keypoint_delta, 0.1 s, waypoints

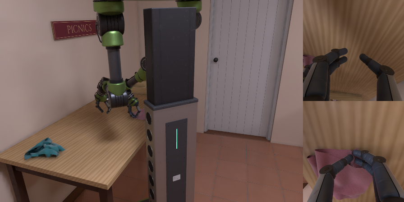R -152 709 1628, 8 100 -3, -94 8 33, 0, tips 0 -9 144, 12 7 146, -12 9 145. L -358 619 1530, 10 98 19, -96 5 26, 28, tips 0 23 145, 12 -22 147, -12 -22 147. Base. Camera 726, -1 34 94, 100 3 0

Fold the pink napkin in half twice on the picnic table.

R499499500505500499496501502t500507496i500495497m500493498 L500501500497500501505500499t500500500i500500500m500500500 B500501499
